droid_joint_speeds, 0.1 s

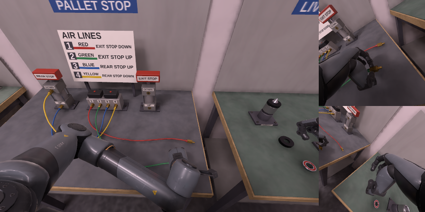R joints 5 39 28 138 66 -108 0, 432 -346 270, 0 1 -100, 90 44 1, 15, tips 17 24 108, 26 68 109, 6 44 75, -13 40 67. L joints 48 35 -92 126 10 -101 127, 396 -9 32, 5 -11 -99, -93 -37 -1, 4, tips 17 -31 107, 25 -58 108, 6 -45 63, -14 -43 56. Torso joints 709. Base. Head 14 44. Camera 130 19 618, 70 17 -69, 24 -97 0

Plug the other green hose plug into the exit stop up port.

[0.00, 0.00, 0.00, 0.00, 0.00, 0.00, 0.00, 0.84, 0.000, 0.000, 0.000, 0.000, 0.000, 0.000, 0.000, 0.000, 0.000, 0.000, 0.000, 0.000, -0.04, 0.04, 0.21, -0.02, 0.13, -0.15, 0.08, 1.00, 0.000, 0.000, 0.000, 0.000, 0.000, 0.000, 0.000, 0.000, 0.000, 0.000, 0.000, 0.000, 0.000, 0.000, 0.000, 0.00, 0.00, 0.00]
